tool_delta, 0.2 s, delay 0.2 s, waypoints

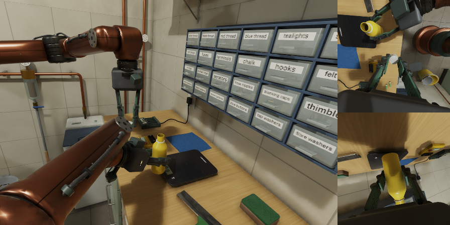R -4 387 514, 55 50 66, -77 0 64, 50. L -123 270 556, 1 100 0, -97 0 -23, 28. Camera 484, 3 38 93, 100 -8 0

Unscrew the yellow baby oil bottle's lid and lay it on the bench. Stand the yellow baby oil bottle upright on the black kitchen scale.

R446464588503500502491 L433499612499500500472
